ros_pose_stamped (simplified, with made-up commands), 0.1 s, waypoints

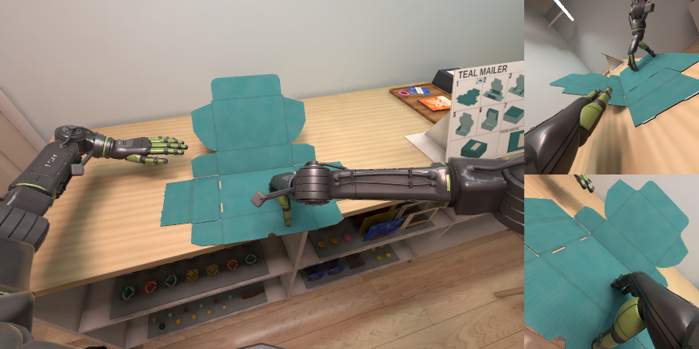R 483 45 865, 1 0 -100, 88 48 1, 96, tips 15 -10 123, 21 99 125, 4 104 124, -12 100 122, -27 98 105. L 532 424 880, 19 -38 -91, -40 81 -42, 30, tips 55 -103 75, 26 -143 97, 4 -154 102, -18 -145 97, -40 -123 85. Base. Head 12 46. Camera 102 19 1379, 68 14 -72, 20 -98 0
right_pose: {position: {x: 0.4832, y: 0.0451, z: 0.8655}, orientation: {x: 0.509, y: 0.861, z: 0.005, w: 0.005}}
right_gripper: {position: 0.0959}
right_thumb: {thumb_x: 0.0147, thumb_y: -0.0097, thumb_z: 0.1235}
right_index: {index_x: 0.0213, index_y: 0.0988, index_z: 0.1252}
right_middle: {middle_x: 0.0041, middle_y: 0.1036, middle_z: 0.1242}
right_ring: {ring_x: -0.0124, ring_y: 0.0996, ring_z: 0.1220}
right_little: {little_x: -0.0273, little_y: 0.0984, little_z: 0.1054}
left_pose: {position: {x: 0.5320, y: 0.4236, z: 0.8804}, orientation: {x: -0.222, y: 0.951, z: -0.209, w: 0.050}}
left_gripper: {position: 0.0300}
left_thumb: {thumb_x: 0.0553, thumb_y: -0.1035, thumb_z: 0.0748}
left_index: {index_x: 0.0263, index_y: -0.1433, index_z: 0.0970}
left_middle: {middle_x: 0.0045, middle_y: -0.1537, middle_z: 0.1019}
left_ring: {ring_x: -0.0176, ring_y: -0.1448, ring_z: 0.0973}
left_little: {little_x: -0.0396, little_y: -0.1228, little_z: 0.0853}
base: {forward: 0.0000, left: 0.0000, turn_left: 0.000}
head: {pan: 0.201, tilt: 0.801}

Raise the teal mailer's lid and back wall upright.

right_pose: {position: {x: 0.4831, y: 0.0420, z: 0.8668}, orientation: {x: 0.509, y: 0.861, z: -0.001, w: 0.001}}
right_gripper: {position: 0.0830}
right_thumb: {thumb_x: 0.0148, thumb_y: -0.0017, thumb_z: 0.1242}
right_index: {index_x: 0.0213, index_y: 0.0948, index_z: 0.1252}
right_middle: {middle_x: 0.0040, middle_y: 0.0959, middle_z: 0.1252}
right_ring: {ring_x: -0.0124, ring_y: 0.0956, ring_z: 0.1220}
right_little: {little_x: -0.0273, little_y: 0.0965, little_z: 0.1064}
left_pose: {position: {x: 0.5319, y: 0.4237, z: 0.8802}, orientation: {x: -0.222, y: 0.951, z: -0.209, w: 0.050}}
left_gripper: {position: 0.0296}
left_thumb: {thumb_x: 0.0553, thumb_y: -0.1034, thumb_z: 0.0749}
left_index: {index_x: 0.0261, index_y: -0.1436, index_z: 0.0967}
left_middle: {middle_x: 0.0044, middle_y: -0.1537, middle_z: 0.1020}
left_ring: {ring_x: -0.0180, ring_y: -0.1456, ring_z: 0.0969}
left_little: {little_x: -0.0397, little_y: -0.1227, little_z: 0.0853}
base: {forward: 0.0001, left: -0.0001, turn_left: 0.000}
head: {pan: 0.186, tilt: 0.795}
